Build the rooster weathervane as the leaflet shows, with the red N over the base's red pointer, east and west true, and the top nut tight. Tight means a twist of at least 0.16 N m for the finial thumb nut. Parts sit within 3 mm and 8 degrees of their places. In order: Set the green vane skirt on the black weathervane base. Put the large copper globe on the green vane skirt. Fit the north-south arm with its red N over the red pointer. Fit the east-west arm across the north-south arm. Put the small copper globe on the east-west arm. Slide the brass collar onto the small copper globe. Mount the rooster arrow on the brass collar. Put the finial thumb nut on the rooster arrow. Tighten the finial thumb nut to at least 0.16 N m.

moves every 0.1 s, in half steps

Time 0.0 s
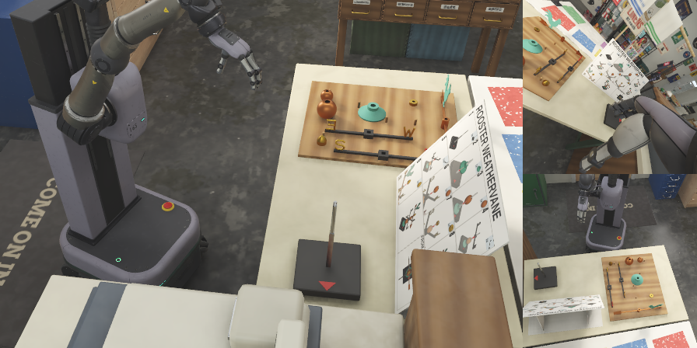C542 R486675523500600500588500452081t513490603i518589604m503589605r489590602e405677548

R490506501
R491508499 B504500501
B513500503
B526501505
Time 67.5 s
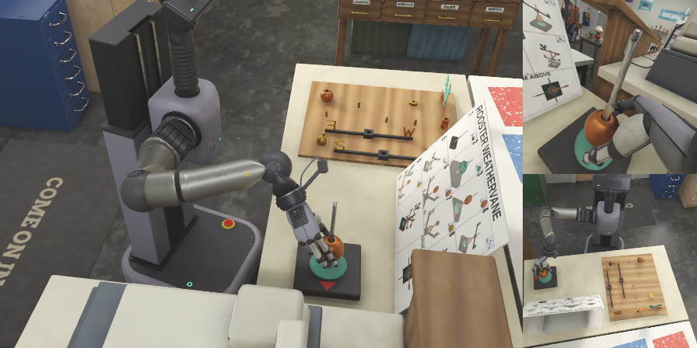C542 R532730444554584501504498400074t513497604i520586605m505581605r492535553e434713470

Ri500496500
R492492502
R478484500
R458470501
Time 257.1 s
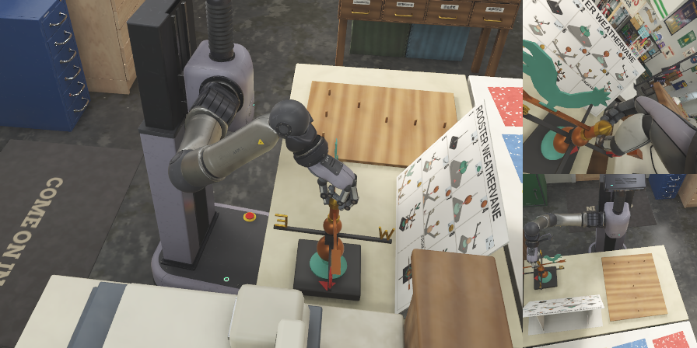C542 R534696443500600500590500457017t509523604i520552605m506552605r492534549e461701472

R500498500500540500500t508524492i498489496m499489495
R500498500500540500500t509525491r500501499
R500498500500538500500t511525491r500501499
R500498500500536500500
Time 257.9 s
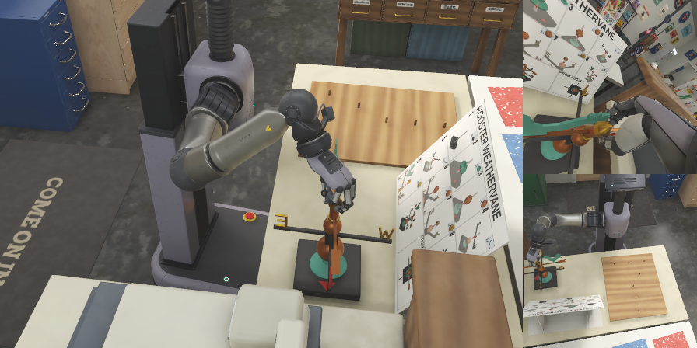C542 R533696443500600500568500427014t506524603i521551605m505551605r492536547e461700472

R501498503500518500500t516524491i496488495
hold
Rt517523491i496486494m500492496
Ri498485494m500495498
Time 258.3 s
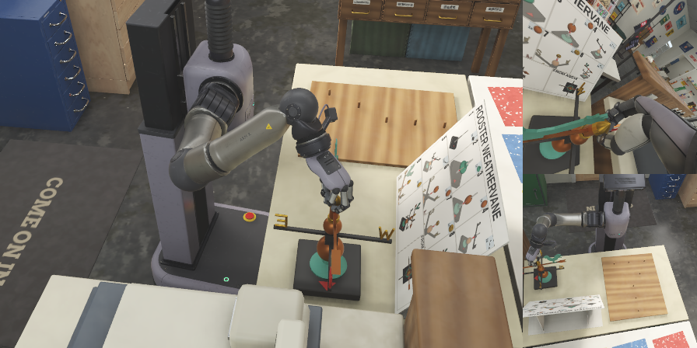C542 R533696443500600500562500422012t508525603i519553605m505548603r492536547e461700472

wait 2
R504498505
hold
R504498505
hold
Rt509514496i498490497m500498499
Rt501502500i499498500m500499500
Rt500499500i500501500m500501500
Rt500498500i500502500m500503500
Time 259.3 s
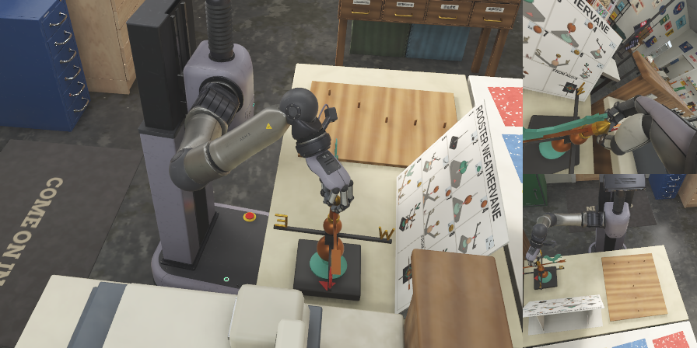C542 R533696442500600500562500422014t508524604i521554606m505547604r492536547e461700472

Rt502497500i500503500m500504500
Rt503494500i500506499m500509500r500499501
Rt505489501i500509500m500516501r500499504
R502500501t505490500i499508500r500497505
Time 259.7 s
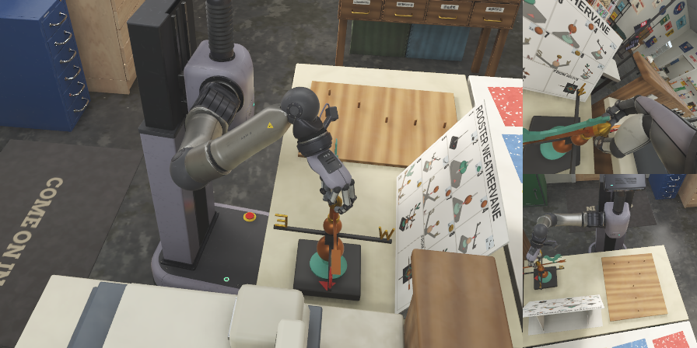C542 R533696443500600500562500422028t510518604i521560605m505557604r492535548e462700473

Rt502495500m500508501r500498506
Rt501500500r500499505
hold
hold
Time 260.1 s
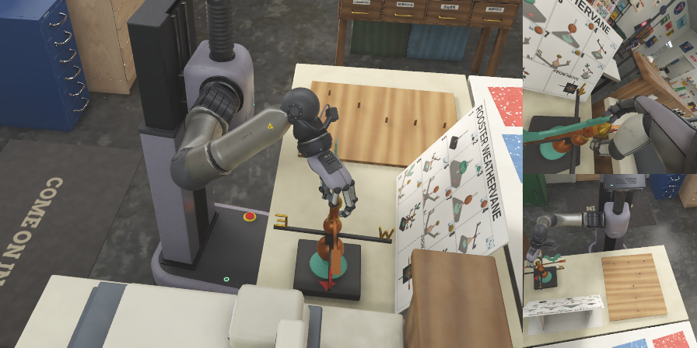C542 R533696443500600500562500422039t513513604i520565605m505565605r492533554e462700472

Rr500500501
hold
R499498502
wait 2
R502482504t500499500i500501500m501501500
R505462503t500497500i500503500m501503500
R503442499
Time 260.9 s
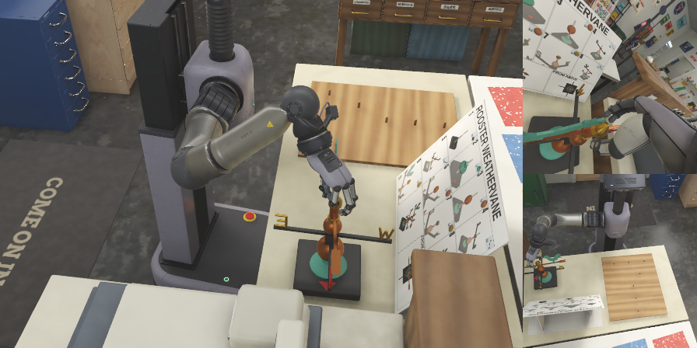C542 R533694443500600500562500422040t513513604i520566605m505566605r492533555e462698473

R501432491t500496500i500504500m500504500
R497422469t500495500i500504500m500504500
R494416445t500496500
R491414431t500495500i500505500m500505500
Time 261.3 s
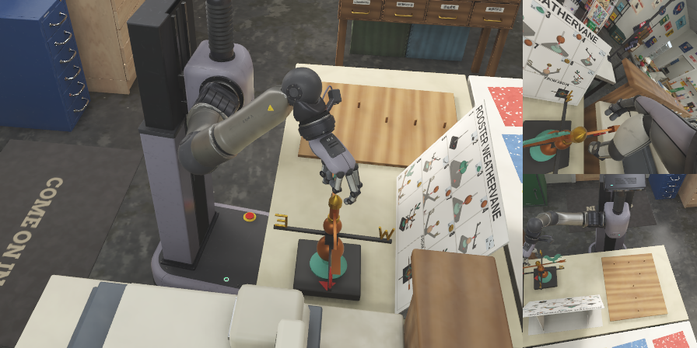C542 R533681438500600500562500422050t513508604i520570605m506570605r492533555e468689475

R490418428m500503500
R491432441t500496500i500504500m500504500
R494450455
R495470475
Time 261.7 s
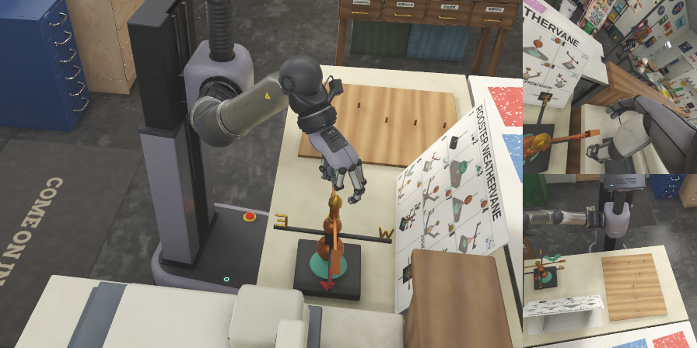C542 R532670428500600501563501422057t513505604i520574605m506574605r492533555e478677482

Ri500501500
hold
hold
hold
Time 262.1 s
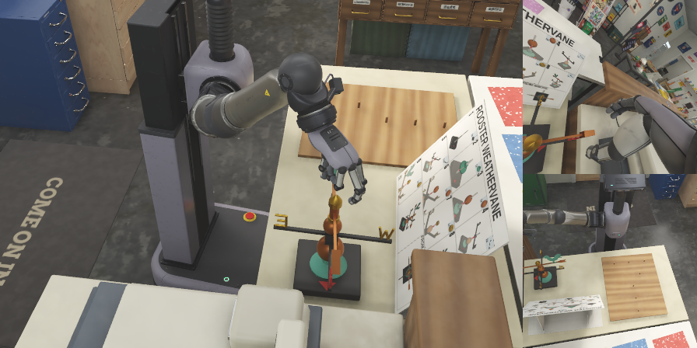C542 R531668426500600500562500422059t513503604i520575606m506575605r492533555e480674484

hold
hold
hold
hold
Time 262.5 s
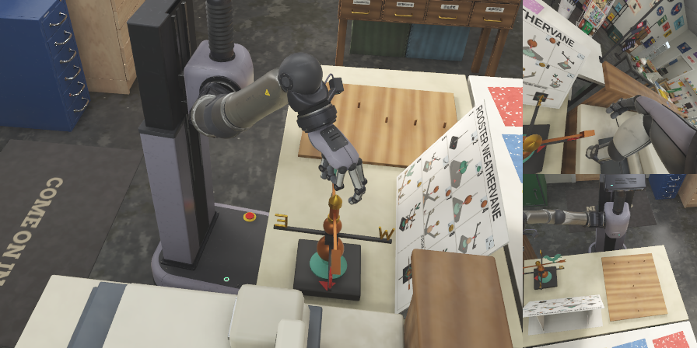C542 R531668426500600500562500422059t513503604i520575606m506575605r492533555e480674484

hold
hold
hold
hold
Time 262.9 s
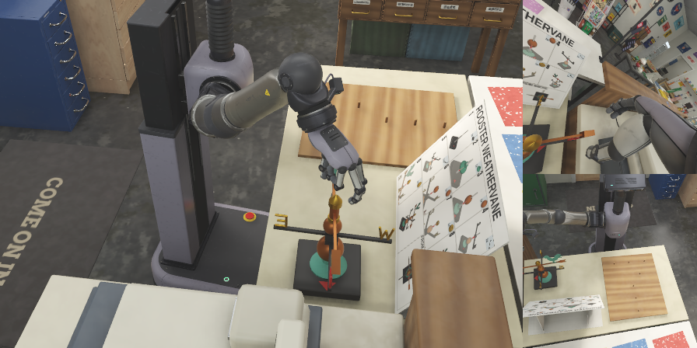C542 R531668426500600500562500422059t513503604i520575606m506575605r492533555e480674484

done
